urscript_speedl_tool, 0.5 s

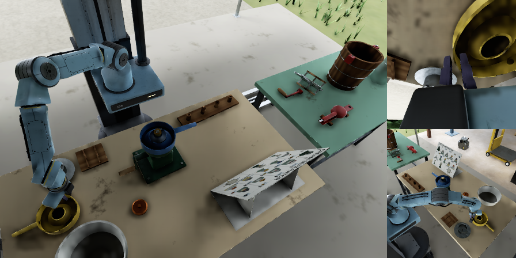R -420 927 334, 0 100 0, -24 0 -97, 15. Base. Camera 973, 7 80 59, 100 -9 0

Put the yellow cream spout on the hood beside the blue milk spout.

speedl(in_tool([-0.001, 0.006, 0.015, 0.00, 0.00, 0.00]), a=5)
rq_move(202)
set_base([0.000, 0.000, 0.000])
